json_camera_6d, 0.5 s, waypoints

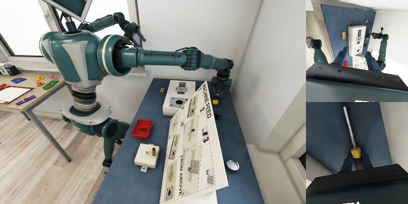R 417 -40 901, 4 81 58, 87 25 -42, 27. L -78 -391 927, 68 71 16, 58 -39 -71, 55. Base. Camera 577, -7 -78 -62
{"right": {"position": [0.417, -0.040, 0.901], "rotation": [0.484, -0.522, 0.702, 0.874, 0.251, -0.416], "gripper": 0.027}, "left": {"position": [-0.078, -0.391, 0.927], "rotation": [0.445, -0.580, 0.682, 0.579, -0.395, -0.713], "gripper": 0.055}, "base": [0.000, 0.000, 0.000]}

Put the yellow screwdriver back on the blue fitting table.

{"right": {"position": [0.417, -0.037, 0.904], "rotation": [0.485, -0.523, 0.701, 0.874, 0.250, -0.417], "gripper": 0.050}, "left": {"position": [-0.078, -0.391, 0.927], "rotation": [0.445, -0.580, 0.682, 0.579, -0.395, -0.713], "gripper": 0.055}, "base": [0.000, 0.000, 0.000]}
